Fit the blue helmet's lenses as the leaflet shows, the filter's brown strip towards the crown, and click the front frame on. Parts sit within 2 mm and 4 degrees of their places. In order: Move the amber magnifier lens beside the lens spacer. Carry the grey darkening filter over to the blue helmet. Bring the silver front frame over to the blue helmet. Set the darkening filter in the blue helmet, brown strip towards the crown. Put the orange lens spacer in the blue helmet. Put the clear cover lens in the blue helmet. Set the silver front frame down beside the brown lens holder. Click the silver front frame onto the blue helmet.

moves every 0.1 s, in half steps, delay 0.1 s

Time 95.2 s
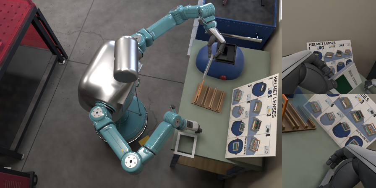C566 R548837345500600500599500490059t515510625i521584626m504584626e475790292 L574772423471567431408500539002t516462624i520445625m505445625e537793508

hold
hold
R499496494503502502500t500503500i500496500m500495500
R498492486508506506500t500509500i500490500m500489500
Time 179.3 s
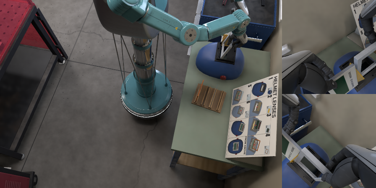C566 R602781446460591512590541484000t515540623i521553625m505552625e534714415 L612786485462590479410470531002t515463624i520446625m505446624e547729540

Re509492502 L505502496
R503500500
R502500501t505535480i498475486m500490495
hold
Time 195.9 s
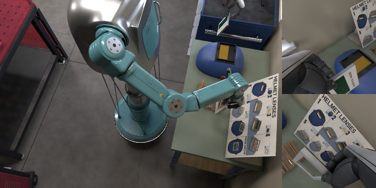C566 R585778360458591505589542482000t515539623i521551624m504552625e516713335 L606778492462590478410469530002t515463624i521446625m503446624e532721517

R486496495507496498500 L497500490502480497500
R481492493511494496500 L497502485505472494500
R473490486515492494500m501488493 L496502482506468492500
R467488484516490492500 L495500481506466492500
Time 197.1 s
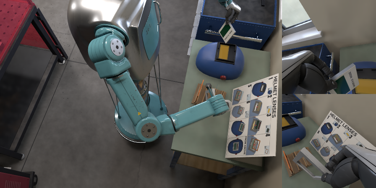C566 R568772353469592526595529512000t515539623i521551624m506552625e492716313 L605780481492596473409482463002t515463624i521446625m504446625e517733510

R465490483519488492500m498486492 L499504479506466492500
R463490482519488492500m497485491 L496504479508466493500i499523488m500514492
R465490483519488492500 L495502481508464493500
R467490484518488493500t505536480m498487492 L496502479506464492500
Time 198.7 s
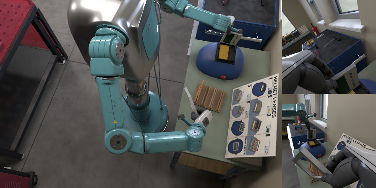C566 R546764344475581553590500543000t515539623i521551624m505552625e468712303 L604782468524597496468504405002t515463624i520446625m508446624e521738482

hold
L500502500502498501500m502511494
L501504498503498500500t507461479i499524487m503509495
L502508497503498500500
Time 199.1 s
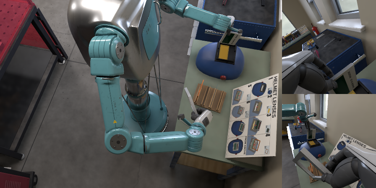C566 R546764344475581553590500543000t515539623i521551624m506552624e468712303 L604783468524597497469505405002t515463624i520445625m502447624e521738482

L502510497504498498500t506462480m501513493
L501512496504496498500i498523488m500515492
L501510496504496498500
L501508496m498516491
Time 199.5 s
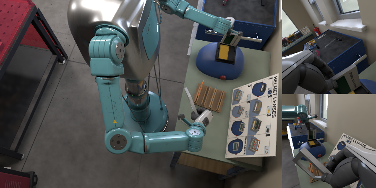C566 R546764344475581553590500543000t515539623i521551624m506552624e468712303 L605785467525597500471507405002t515463624i522446625m507446625e522737480

L501506498503498500500
hold
L500500500500500500500
hold
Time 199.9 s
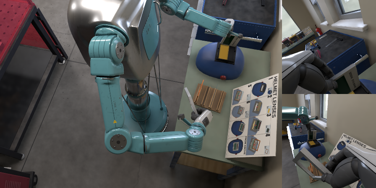C566 R546764344475581553590500543000t515539623i521551624m506552624e468712303 L605786467525597502472509404002t515463624i521446625m506446625e523737479

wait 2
L500500500
L500504500
L499506502498502499500
L497506500500502497500t507462480
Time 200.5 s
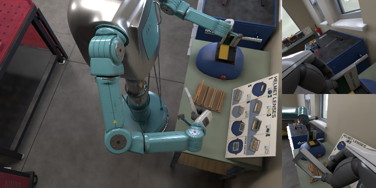C566 R546765344475581553590500543000t515539623i521551624m506552624e468712303 L605787467525597502472509404002t515463624i521446625m506446625e522737479

L496506502500500497500
L494508501498500496500
Rt506536479 L494508501498500496500
L494506501498500496500
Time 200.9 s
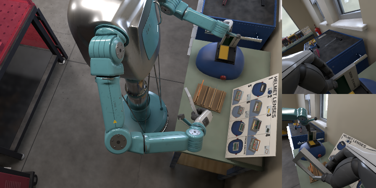C566 R546765344475581553590500543000t515539623i521551624m506552624e468712303 L604788467528596501472509405002t516463624i521446625m506446625e521738480

L496504502499500494500e499500514
Le504498518
L499502502
hold
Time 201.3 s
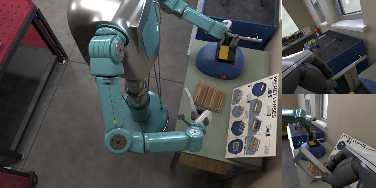C566 R546765344475581553590500543000t516539623i521551624m506552624e468712303 L603789467530595500472509405002t516463624i521446625m506446625e520738482

hold
hold
hold
L498498499501502498500
L498498496504502498500
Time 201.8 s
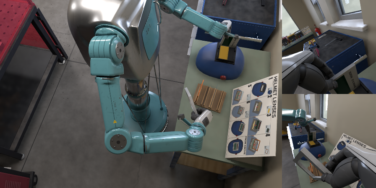C566 R546764344475581553590500543000t516539623i521551624m506552624e468712303 L603789467530595500472509405002t516463624i521446625m506446625e520738482

L498500496507504498500
L496502495510504497500m499516490
L496502495510504497500
L498500493510502497500m500515491
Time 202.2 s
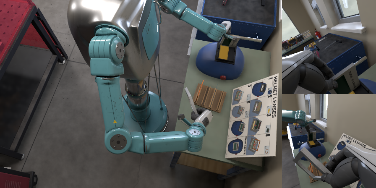C566 R546765344475581553590500543000t516539623i521551624m506552624e468712303 L603790466532595505469515406002t516463624i521446625m505447624e520738482

L498500493510502497500m501512494
L496502492510500497500m502510495
Rt506536479i498479489 L496502492510500497500m502508496
L498502493508500496500m501512494
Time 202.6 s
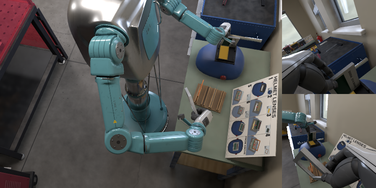C566 R546764344475581553590500543000t516539623i521551624m506552624e468712303 L602790465534593511469522408002t516463624i521445625m504447624e520738480

L498502493508500496500
L499502494507500498500m502510494
hold
L498500499
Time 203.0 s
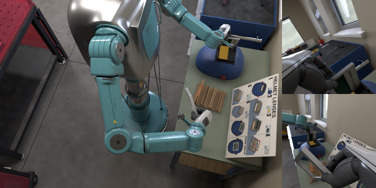C566 R546764344475581553590500543000t516539623i521552625m506552624e468712303 L602790464536592516469528409002t516463624i521445625m503447624e521738477

Lt505462480m501512493
L500500500
hold
Lt504470486i499518491m501509495
L500500500t501489497i500506498m501503499
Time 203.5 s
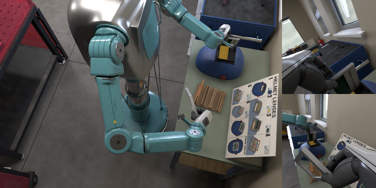C566 R546764344475581553590500543000t516539623i521552625m506552624e468712303 L602790464536592516469528409002t516463624i521445625m503447624e521738477

Lt500501500i500499500m500499500
Lt500501500m500499500
Lt500501500i500498500m500498500
Lt500501500i500498500m500498500
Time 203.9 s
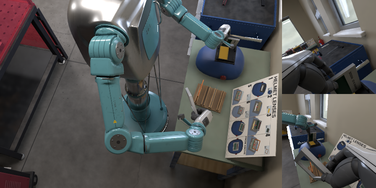C566 R546764344475581553590500543000t516539623i521552625m506552624e468712303 L602791464536592516469528409007t516466625i521443625m503445625e521737477

Lt500505500i500494500m500494500
Lt500510499i500489500m500489500
Lt500513499i500485500m501485500
Lt500516500i500483500m501482501
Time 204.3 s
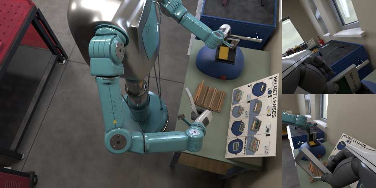C566 R546764344475581553590500543000t516539623i521552625m506552624e468712303 L602790464536592516469528409022t516472625i521435625m503436625e521737477

Lt500517500i500482500m501482501
Lt500518500i500482500m500482500
Lt499518500i500482500m500482500
Lt499518500i500483500m500482500
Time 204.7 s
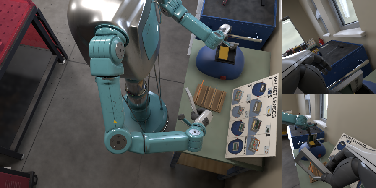C566 R546764344475581553590500543000t516539623i521552625m506552624e468712303 L602790464536592516469528409065t516493625i521412626m504414625e521738477

Lt500516498i500488499m500483499
Li500491498m500489499
Lm500494500
hold
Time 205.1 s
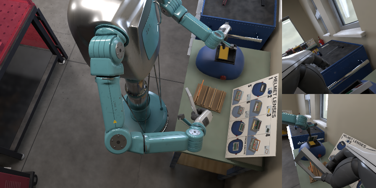C566 R546764344475581553590500543000t516539623i521552625m506552624e468712303 L602790464536592516469528409096t515511623i521398626m504395625e521738477

Lt500501500
Li500497499
hold
hold
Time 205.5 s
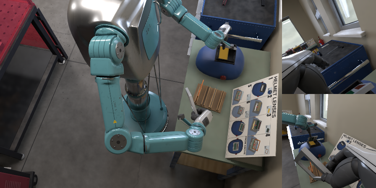C566 R546764344475581553590500543000t516539623i521552625m506552624e468712303 L602790464536592516469528409096t515513623i521396625m504394626e521738477

hold
Lt500499501
hold
Lt500498501
hold
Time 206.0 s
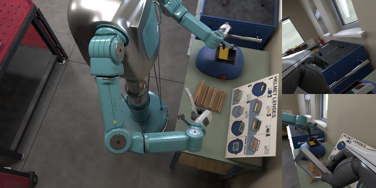C566 R546764344475581553590500543000t516539623i521552625m506552624e468712303 L602790464536592516469528409096t515513622i521395624m504394626e521738477

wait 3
L500502500
hold
L502504501498500499500
L503506502
L505508504497500500500
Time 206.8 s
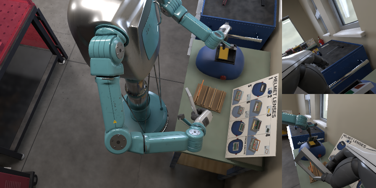C566 R546765344475581553590500543000t516539623i521552625m506552624e468712303 L602791464536592515469527409096t516512623i521395624m504394626e521738477

L503508502496500499500
L504510501496498499500
L504510501t499497501
L504508501497500500500
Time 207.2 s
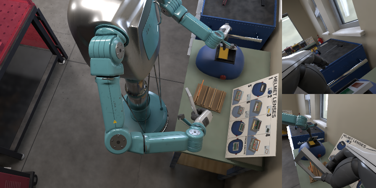C566 R546764344475581553590500543000t516539623i521552625m506552624e468712303 L603793464536592513470525408096t516513623i521395624m504394626e521737477

L504506501496500499500
L504508501496500499500t499498500
L504508501496500499500
L504506501
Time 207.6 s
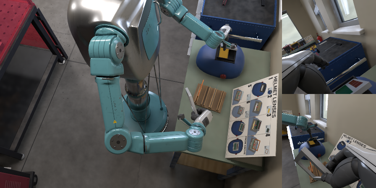C566 R546764344475581553590500543000t516539623i521552625m506552624e468712303 L604794464536593511470522407096t514512623i521395624m504394626e521737477

L506506502496500499500
L507508501t501498501
L504508501497498500500
L503508500496498499500
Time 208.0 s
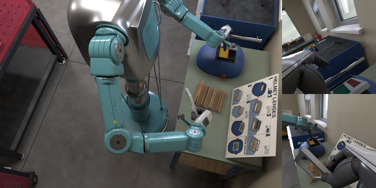C566 R546764344475581553590500543000t516539623i521552625m506552624e468712303 L605796464537593508470520407096t514512622i521395624m504394626e522737477

L503508500496500499500t501497501
L503508502497500500500
L503506502497500500500t501498501
L503506502t501498501
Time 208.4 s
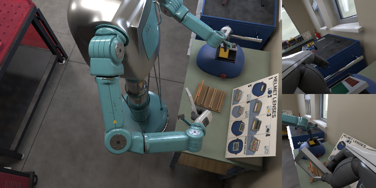C566 R546764344475581553590500543000t516539623i521552625m506552624e468712303 L605797464537593505471517406096t515512623i521395624m504394626e522737476

L502504501498500499500
L502502501t501498501
hold
hold
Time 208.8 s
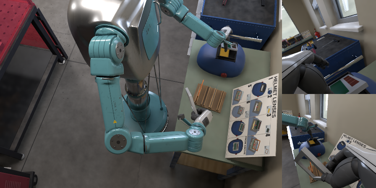C566 R546764344475581553590500543000t516539623i521552625m506552624e468712303 L606798464537593504471516406096t515511623i521395624m504394626e522737477

hold
L498502499t501500500
L498504499
L498508496
L499510494t499500500
L499510494
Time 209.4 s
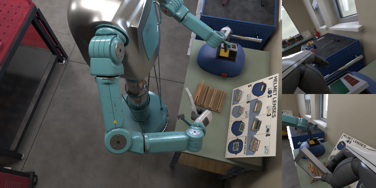C566 R546764344475581553590500543000t516539623i521552625m506552624e468712303 L606799464537593504471516406096t516512623i521395624m504394626e522737476

L499510494
L496512495
L496514495
L498514493
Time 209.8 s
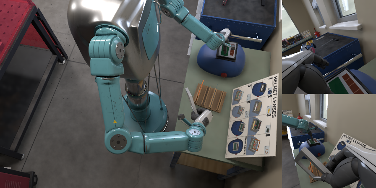C566 R546764344475581553590500543000t516539623i521552625m506552624e468712303 L605801462537593504471516406096t515512623i521395624m504394626e523736474

L501512493t500501500
L499514494
L498514496
L497512498
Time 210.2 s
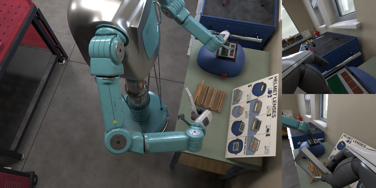C566 R546764344475581553590500543000t516539623i521552625m506552624e468712303 L605804461537593504471516406096t515512623i521395624m504394626e524735472

L498510499
L501508498
L501506498
hold
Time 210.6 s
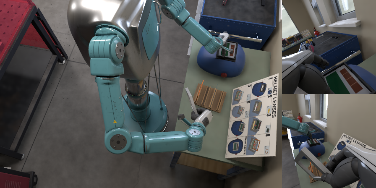C566 R546764344475581553590500543000t516539623i521552625m506552624e468712303 L605807461537593504471516406096t515513623i521395624m504394626e525735470

hold
hold
L500492500t500493502i500506501m500506500
L500482500t500487502i500511501m500511500
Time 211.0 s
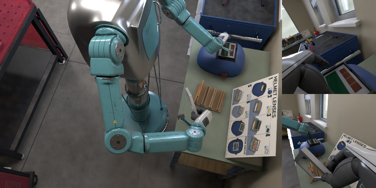C566 R546764344475581553590500543000t516539623i521552625m506552624e468712303 L605807461537593504471516406096t515512623i521395624m504394626e525735470

L502468501t500487501i500511500m500511499e496506522
L502458501t500489500i500507499m500511500
L497456498500504503500t500494500i500508499m500512500
L492460491500510503500i500512500m500512500
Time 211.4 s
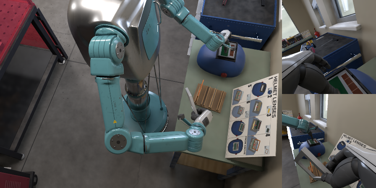C566 R546764344475581553590500543000t516539623i521552625m506552624e468712303 L605800460537593504470516406074t515497627i521408625m504408625e523736474

L486468479502518504500t500498498i500512500m500512500
Rt506537478i498478488m499489494 L479478471502526507500t500493499i500512500m500512500
L474486468502530507500t500490500i500505500m500510500
Rm500491496 L471492465502534507500t500489500i500505500m500505500
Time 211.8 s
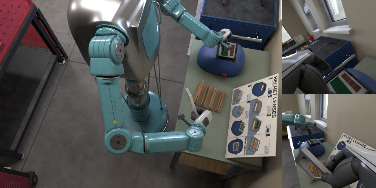C566 R546765344475581553590500543000t516539623i521552625m503552624e468712303 L601793456534594500456515412054t515492624i521423625m504423625e519738479

Ri497479489m502496499 L471492462504536508500t500489500i500504500m500503500
L472490461503534510500t500497500i500505500m500502500
Ri497480489m502492496 L473490459501534508500t501485497i500513497m500507498
Rt505536479i497481490m501490495 L474490462501536508500t500497500i501500500m500501500
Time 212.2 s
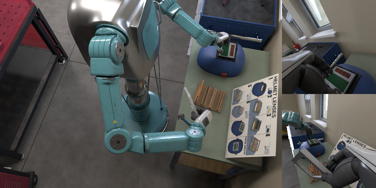C566 R546764344475581553590500543000t516540623i523552625m503553625e468712303 L595791447527596494434514426038t515482625i521428625m504428625e515740484

L474490462503536510500t500491498i500504499m500502499e497498523
Ri497479489m501489494 L473490464504534508500t499504501i500494501m500497501e501498521
Ri498477488m501491495 L474492462502534507500
L472496461502534507500
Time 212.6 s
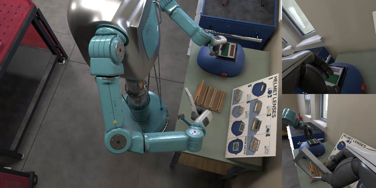C566 R546765344475581553590500543000t515540623i521552625m504553625e468712303 L588789439519598490416511446030t515476624i521431625m504430625e513740488

L471496455505534506500
L473498454506536505500m500499500
L475498450506536505500
L474498452506534505500
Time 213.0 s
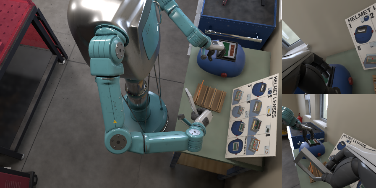C566 R546764344475581553590500543000t515540623i521552625m503553625e468712303 L582789429512599490405509471035t515479624i521428625m504428625e513740489

L475498450506534505500
L474500452506536505500e516494495
L474500452506536505500e518492493
L474498452506534505500e516494489
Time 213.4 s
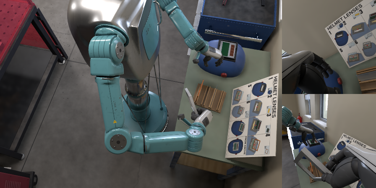C566 R546764344475581553590500543000t515540623i521552625m503553625e468712303 L576789419507600493400507497036t515479624i521428625m504428625e516740488

L471498452506534505500e515496487
L472498451506534505500
L474500452506534505500
L477502457505530504500
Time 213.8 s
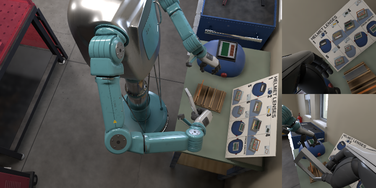C566 R546765344475581553590500543000t515540623i521552625m503553625e468712303 L570788408502600497403503522036t515479624i521428625m504428625e519738485

L483502469503522502500
L490498477503516502500
L494498488
hold
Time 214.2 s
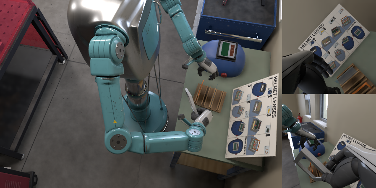C566 R546764344475581553590500543000t515540623i521552625m503553625e468712303 L567788402500600500407500537036t515479624i521428625m504428625e521737482

hold
hold
R501504498 L500504503
R501516498e501520506 L500516503e478524496
R500532500e498544509 L500532500e461548488
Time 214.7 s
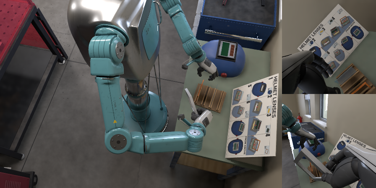C566 R546765344475581553590500543000t515540623i521552625m503553625e468712303 L567789402500600500407500537036t515479624i521428625m504428625e521737482

R500546500e497558510 L498544499e459558484
R498554499e500560513 L500552500e462556483
R500548500e500554510 L500548500e470552487
R500542500e499550507 L500544500e476548489
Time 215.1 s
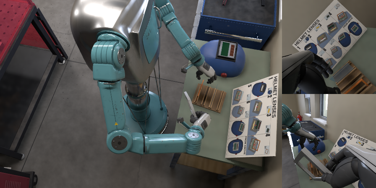C566 R546776344475581553590500543000t515540623i521552625m503553625e468723306 L567799403499600500407499537036t515479624i521428625m504427625e513748478

R500540500e499548504 L500540500e480546490
R500540500e499548504 L500540500e480546490
R500538500e499548504 L500538500e479546488
R500538500e499548504 L500538500e475546486
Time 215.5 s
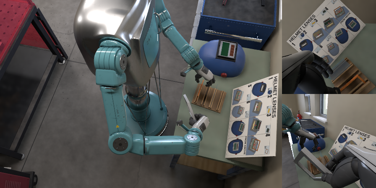C566 R546784344475581553590500543000t515540623i521552625m503553625e467734307 L567808402500600500407500537036t515479624i521428625m504427625e509759476

R500532500e499546504 L500532500e475546483
R500518500e498536503 L500518500e475534483
L500506500e483514489
Le494502495
